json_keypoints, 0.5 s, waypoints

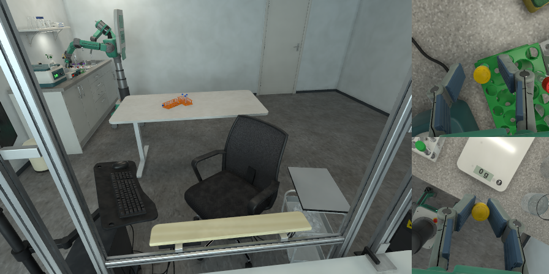R 439 -221 1141, 39 11 -91, 26 -97 -1, 16. L 693 126 993, 37 -9 -92, -23 -97 0, 44. Base. Camera -865 3621 1607, -11 -87 -49, -99 14 -2
{"right": {"points": [392.2, -234.0, 1250.8, 434.3, -203.7, 1141.2, 443.5, -238.3, 1141.0]}, "left": {"points": [648.2, 136.4, 1103.8, 685.6, 94.7, 993.0, 700.6, 157.0, 993.2]}, "base": [0.0, 0.0, 0.000]}

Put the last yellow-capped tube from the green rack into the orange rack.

{"right": {"points": [391.9, -233.9, 1250.9, 436.1, -211.1, 1141.3, 441.3, -230.8, 1141.1]}, "left": {"points": [647.2, 135.8, 1098.2, 689.9, 115.5, 987.5, 694.6, 134.9, 987.5]}, "base": [0.0, -0.1, 0.000]}
